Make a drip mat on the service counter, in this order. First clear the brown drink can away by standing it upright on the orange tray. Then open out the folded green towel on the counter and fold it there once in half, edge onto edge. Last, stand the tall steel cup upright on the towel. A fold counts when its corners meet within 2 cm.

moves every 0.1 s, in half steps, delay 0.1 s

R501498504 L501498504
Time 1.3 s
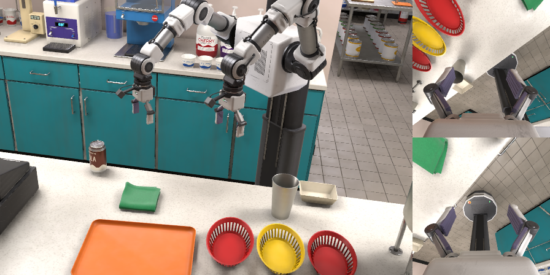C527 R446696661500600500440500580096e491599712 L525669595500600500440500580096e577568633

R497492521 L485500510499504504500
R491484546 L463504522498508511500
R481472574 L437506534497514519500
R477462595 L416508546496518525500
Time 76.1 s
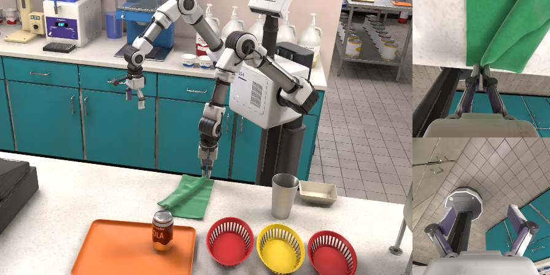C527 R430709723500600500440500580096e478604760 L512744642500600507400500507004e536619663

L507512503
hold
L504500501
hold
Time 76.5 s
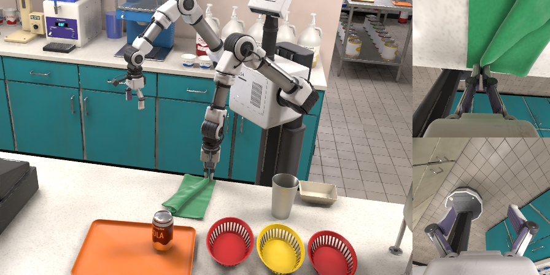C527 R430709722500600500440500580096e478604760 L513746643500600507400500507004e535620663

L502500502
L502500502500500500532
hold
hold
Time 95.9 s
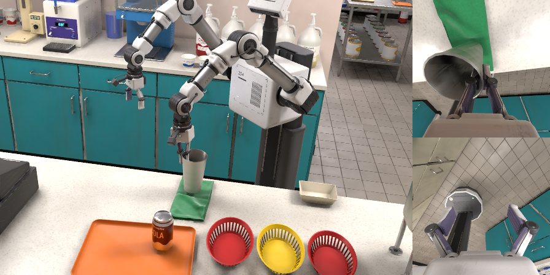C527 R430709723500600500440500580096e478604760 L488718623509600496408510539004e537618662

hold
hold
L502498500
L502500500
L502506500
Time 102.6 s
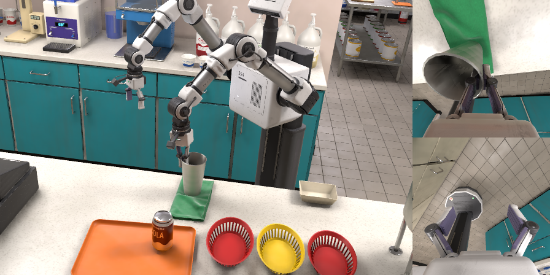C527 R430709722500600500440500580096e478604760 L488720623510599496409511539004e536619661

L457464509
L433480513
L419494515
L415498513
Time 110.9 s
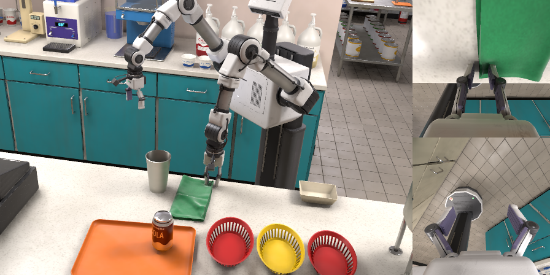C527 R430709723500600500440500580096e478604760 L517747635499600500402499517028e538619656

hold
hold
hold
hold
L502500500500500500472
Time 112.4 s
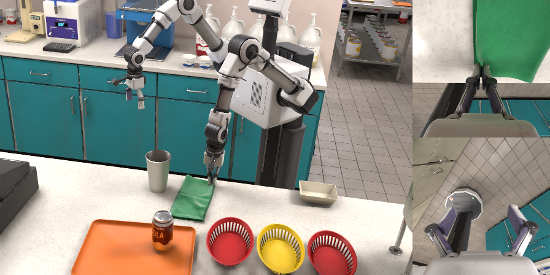C527 R430709722500600500440500580096e478604760 L517746635500600500402500517003e538619656

L504472514
L506478523
L505494530
L504510524
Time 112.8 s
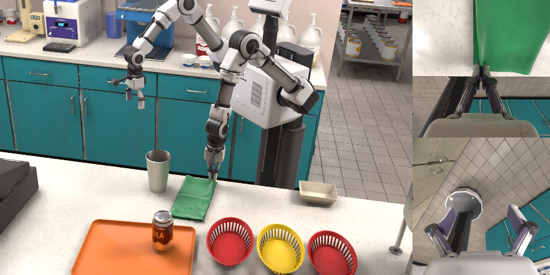C527 R430709723500600500440500580096e478604760 L517743638500600499402500517003e538616662

L504518512
L503514504
hold
L502498500500500500500
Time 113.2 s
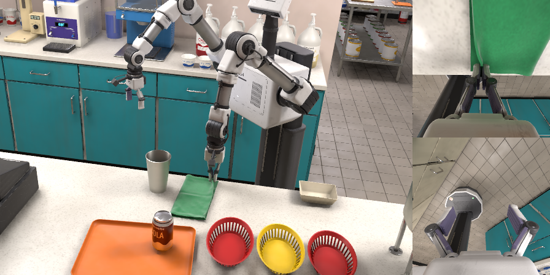C527 R430709722500600500440500580096e478604760 L517746640500600500402500517003e536618663

hold
hold
L502500502
L502500502500500500527
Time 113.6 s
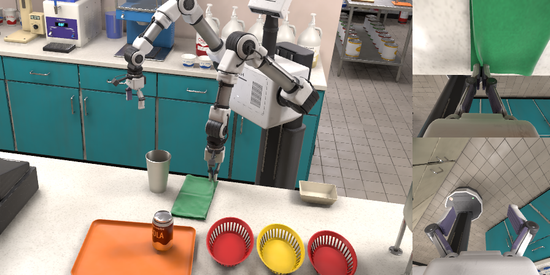C527 R430709723500600500440500580096e478604760 L517745640500600500402500517003e536618663

hold
hold
hold
hold
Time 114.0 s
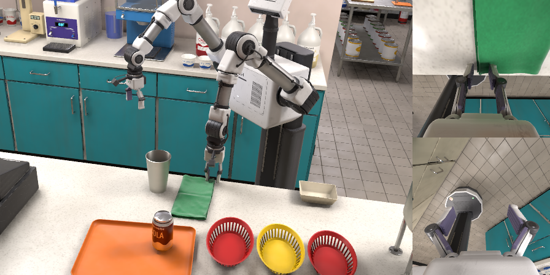C527 R430709722500600500440500580096e478604760 L517746640500600500402500517030e536618663

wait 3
L502480502500502500500
L502458502500504500500
L498438500500508500500
L493432497500508500500
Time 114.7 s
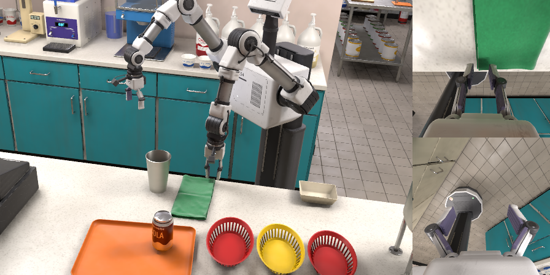C527 R430709722500600500440500580096e478604760 L517738640500600500402500520030e540613666

L489438494500508500500
L484448490500508500500
L484460490
L487470492500504500500
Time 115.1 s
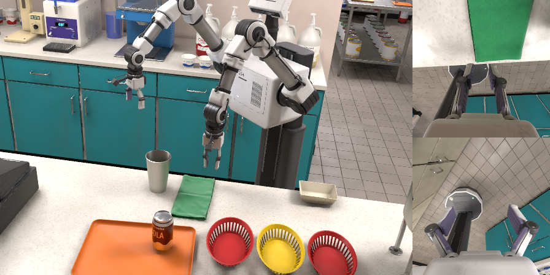C527 R430709723500600500440500580096e478604760 L514727638500600500403500525030e545607669

L493482497
hold
hold
hold
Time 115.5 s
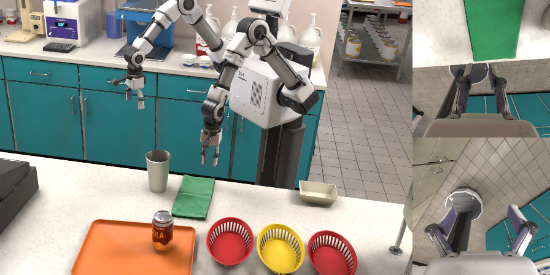C527 R430709723500600500440500580096e478604760 L513725637500600500403501526030e545606670

L487482494500502502515
L472462486503504504500
L454442479503506506500
L443434473501508506500
L432434466501508506500
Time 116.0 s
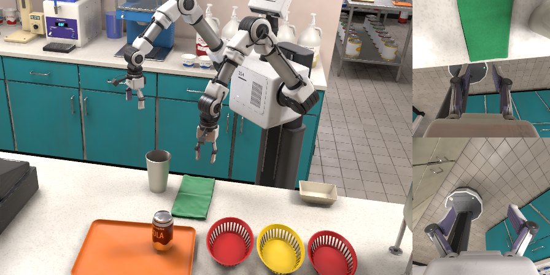C527 R430709722500600500440500580096e478604760 L506717634498600501404498529045e548604669

L425442463503508506500
L419458460503508508500
L416474459501510508500
L425488463501508506500
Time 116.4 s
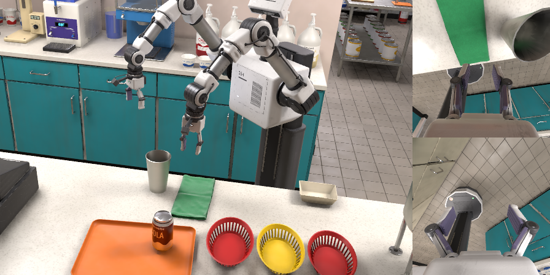C527 R430709722500600500440500580096e478604760 L488706626494600503407493536045e545609663

L436496470501506506500
L450500476501504506500
L463500482501504504500
L480500491
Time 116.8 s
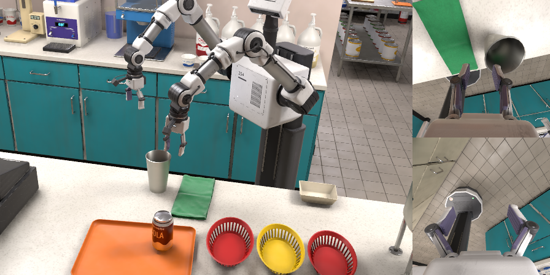C527 R430709722500600500440500580096e479604760 L477705620492600504408491538045e540616658

hold
hold
hold
L502500500500500502500
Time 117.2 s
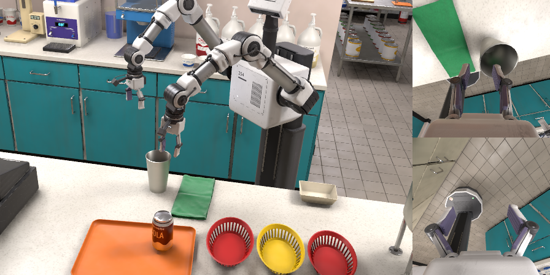C527 R430709723500600500440500580096e478604760 L475706620491600504408490539045e540617657

L502500500
hold
L502512502
L500536502
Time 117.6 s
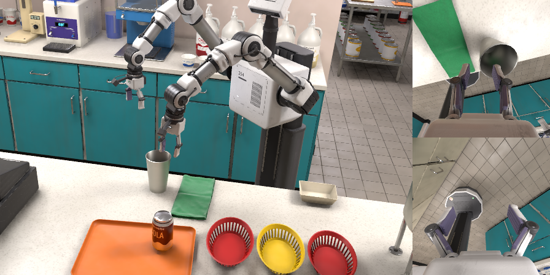C527 R430709722500600500440500580096e478604760 L475706620491599504409490539045e540617657

L500558500
L500566498
L500560500
L500544502
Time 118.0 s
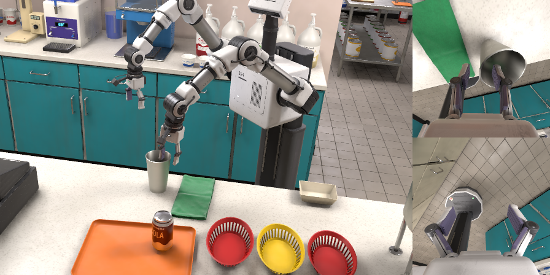C527 R430709722500600500440500580096e478604760 L475717619491599504409490539045e536623655

L502526502
hold
hold
hold
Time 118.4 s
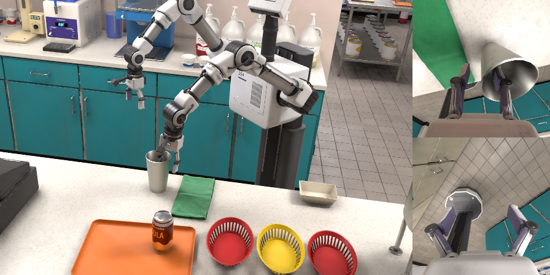C527 R430709723500600500440500580096e479604760 L475722620491599504409490539045e535624654

hold
L502498502500500500460
L502498502500500500460
L502498502500500500460
L502498500500500500469
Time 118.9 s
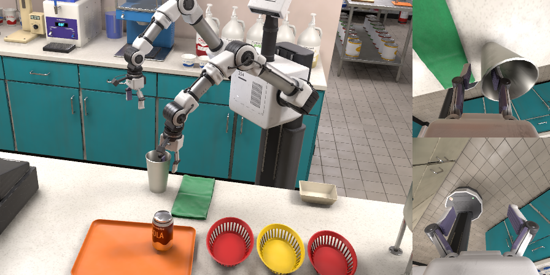C527 R430709722500600500440500580096e478604760 L475722620491599504409490539020e535624654

hold
hold
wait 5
L504500499
hold
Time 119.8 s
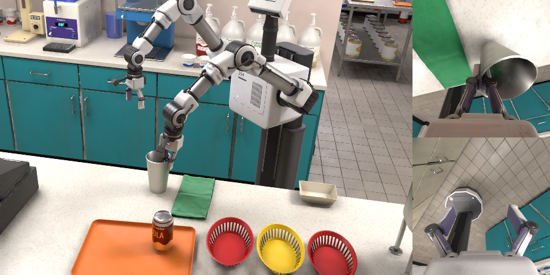C527 R430709723500600500440500580096e478604760 L474722620491599505408490539002e535625654

hold
hold
L506474499
L514450498
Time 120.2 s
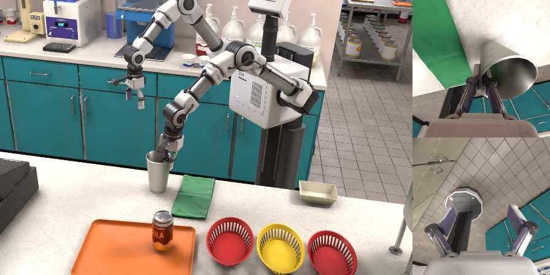C527 R430709722500600500440500580096e478604760 L475721619491600504408490539002e535624654

L540446494
L567462489
L587482484
L590492482500500500500
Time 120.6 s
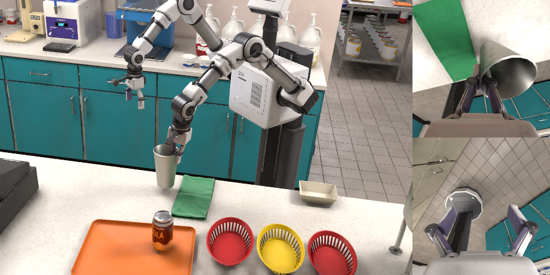C527 R430709723500600500440500580096e478604760 L486713617490599504409490539002e544614653

L590500482
L588500482
L581506485
L565514490
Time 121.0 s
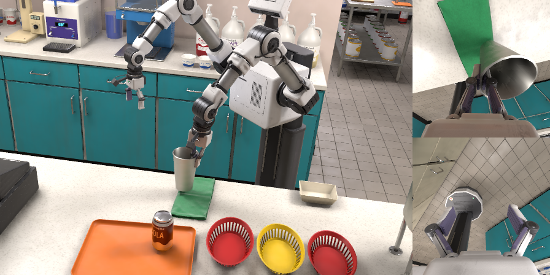C527 R430709722500600500440500580096e478604760 L503714614490599504409489539002e556608647

L541522493
L520524497
L506516499
hold
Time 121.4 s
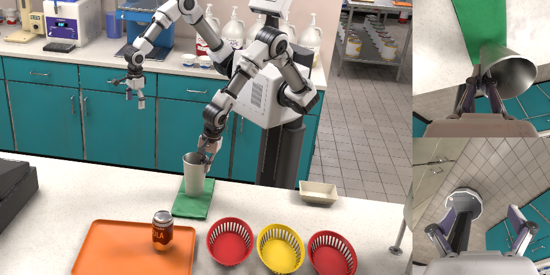C527 R430709722500600500440500580096e478604760 L509719612491599504409490539002e559608643

hold
hold
hold
hold
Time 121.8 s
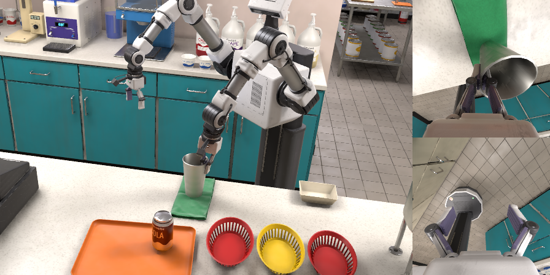C527 R430709722500600500440500580096e478604760 L509719612491599504409490539002e559608643

hold
L500498502
hold
hold
hold
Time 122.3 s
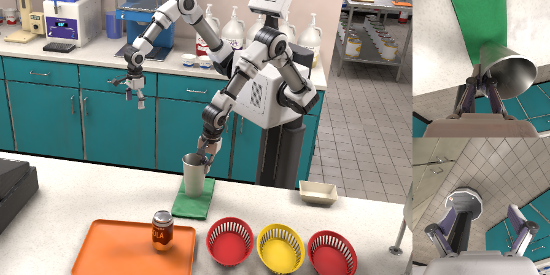C527 R430709722500600500440500580096e478604760 L508719613491600504409490539002e559608643

L500500502
L500504502
L502508502
L502510502
L502510502
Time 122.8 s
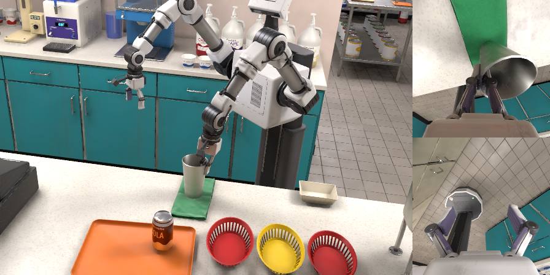C527 R430709722500600500440500580096e478604760 L508720613491599504409490539002e558609643

L502496502
hold
hold
hold
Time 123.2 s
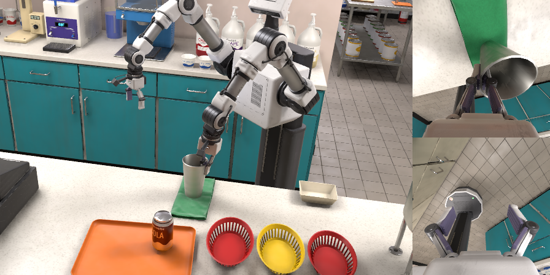C527 R430709722500600500440500580096e478604760 L508720613491599504409490539002e558609643

hold
hold
L502500502500500500534
hold
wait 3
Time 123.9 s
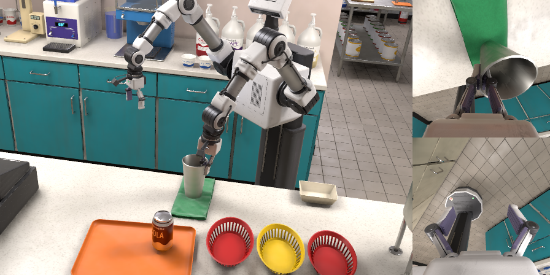C527 R430709722500600500440500580096e478604760 L508720613491599504409490539002e558609643

hold
hold
hold
hold
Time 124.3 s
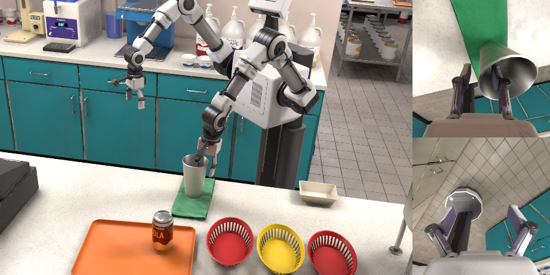C527 R430709722500600500440500580096e478604760 L508720613491599504409490539040e558609643

hold
L504470499
L508440499
L522414501
L539408504
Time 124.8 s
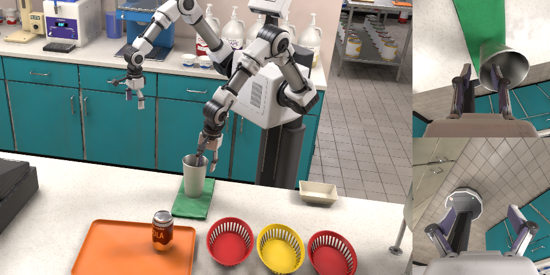C527 R430709722500600500440500580096e478604760 L510710612491599504409490539040e564604645

L556420505
L564442506
L558460505500500500500
L543474503
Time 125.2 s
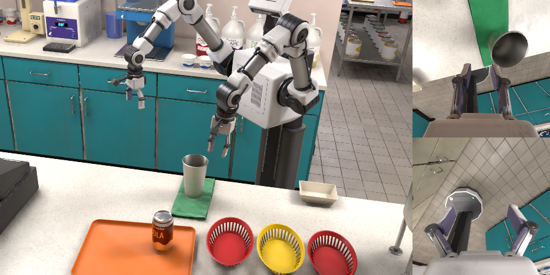C527 R430709722500600500440500580096e478604760 L521697613490599504409489539040e580596647

L525486504
hold
hold
hold
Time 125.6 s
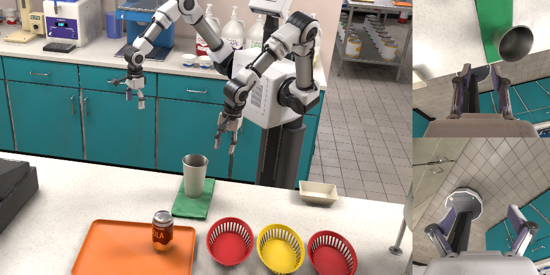C527 R430709722500600500440500580096e478604759 L524696614490599504409489539040e583595647

hold
hold
hold
hold
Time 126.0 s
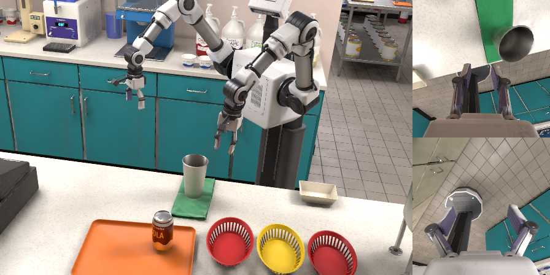C527 R430709722500600500440500580096e478604760 L524696614490599504409489539040e583595647

hold
hold
L502498502
hold
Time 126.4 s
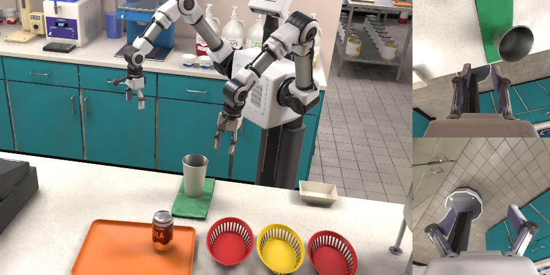C527 R430709722500600500440500580096e478604760 L524696614490599504409490539040e583595647

done
